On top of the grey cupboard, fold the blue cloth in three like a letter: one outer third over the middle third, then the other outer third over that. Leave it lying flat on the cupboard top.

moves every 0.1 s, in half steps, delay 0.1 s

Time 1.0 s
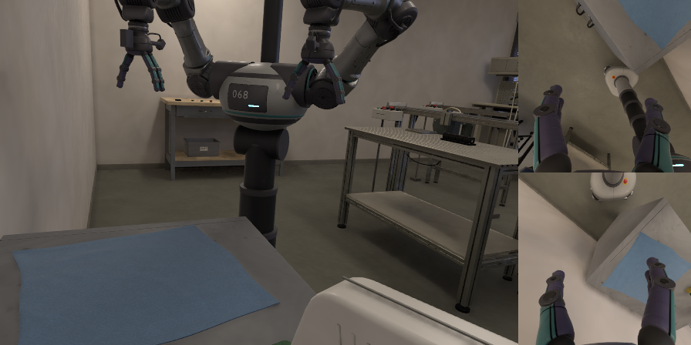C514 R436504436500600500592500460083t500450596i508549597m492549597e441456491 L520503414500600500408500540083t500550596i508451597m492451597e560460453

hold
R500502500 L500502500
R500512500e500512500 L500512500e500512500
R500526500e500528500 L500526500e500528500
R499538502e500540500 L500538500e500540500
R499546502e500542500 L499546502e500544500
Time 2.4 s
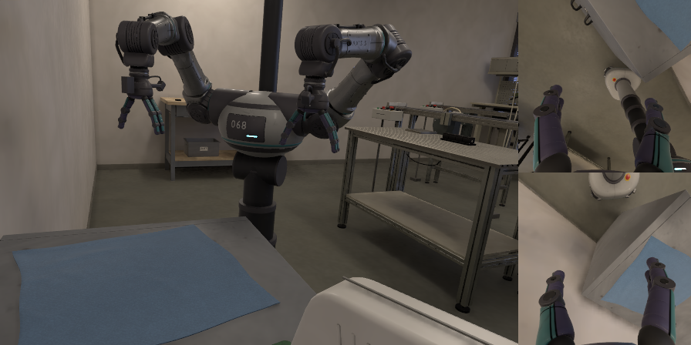C514 R436527436500600500592500460083t500450596i508549597m492549597e441479491 L520527414500600500408500540083t500550596i508451597m492451597e560483452

R500538500e500540500 L500538500e500540500
R500540500e500540500 L500538500e500540500
R500540500e500540500 L502538501e500540500
R500538500e500540500 L502538501e500540500
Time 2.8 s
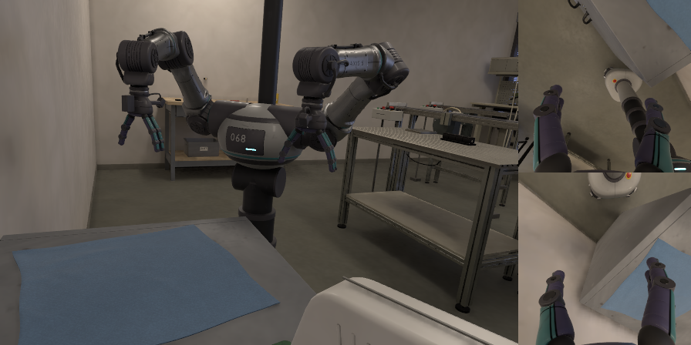C514 R436536436500600500592500460083t500450596i508549597m492549597e441487491 L520535414500600500408500540083t500550596i508451597m492451597e560492452

R502536501e502540501 L500536500e499540502
R502530501e502540501 L500530500e499540502
R499518502e502530501 L500518500e499528502
hold
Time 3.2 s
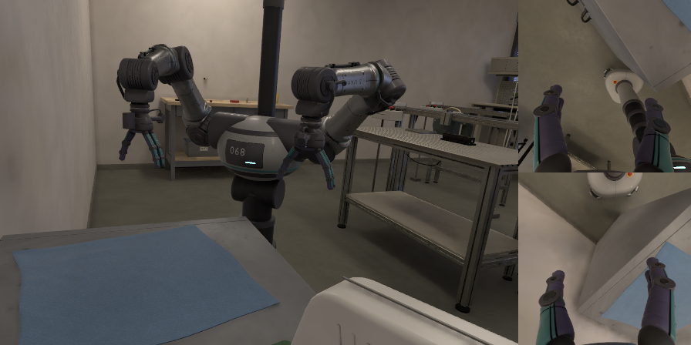C514 R436543436500600500592500460083t500450596i508549597m492549597e441495491 L520543414500600500408500540083t500550596i508451597m492451597e560499453

L499502502
hold
hold
hold
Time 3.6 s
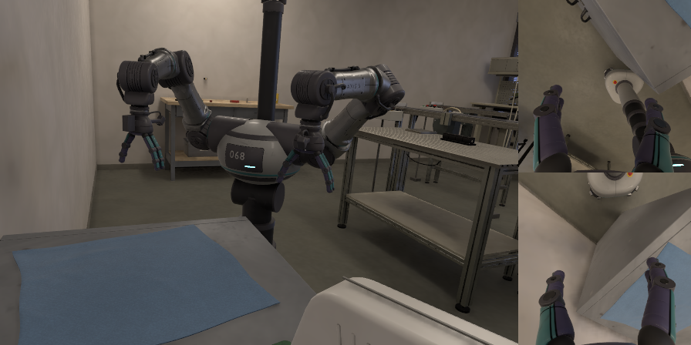C514 R436543436500600500592500460083t500450596i508549597m492549597e441495492 L520543414500600500408500540083t500550596i508451597m492451597e560499453

R505502496501510498500t500502500i500498500m500498500 L496502495497498501500t500498500i500503500m500503500
R510506492501524498500t500506500i500494500m500494500 L491504488493496500500t500494500i500506500m500506500
R517508484502538497500t500509500i500491500m500491500 L488508478488494500500t500491500i500509500m500509500
R524510480503550495500t500510500i500490500m500490500 L481510470485492502500t500489500i500510500m500510500
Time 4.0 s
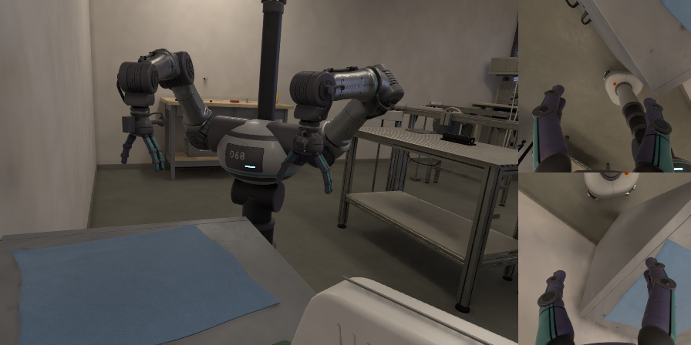C514 R438544435501600501586499450079t500454596i508545597m492545597e443497489 L519544412500600497408501538080t500546596i508455597m492455597e558499452

R532512475502562492500t500510500i500490500m500490500 L473512460482490503500t500490500i500510500m500510500
R535514470502568492500t500508500i500489500m500489500 L467514454478488501500t500492500i500511500m500511500
R540516466500572493500t500506500i500489500m500489500 L466516448477486500500t500494500i500511500m500511500
R543516465500574493500t500505500i500489500m500489500 L465518446477486500500t500495500i500511500m500511500
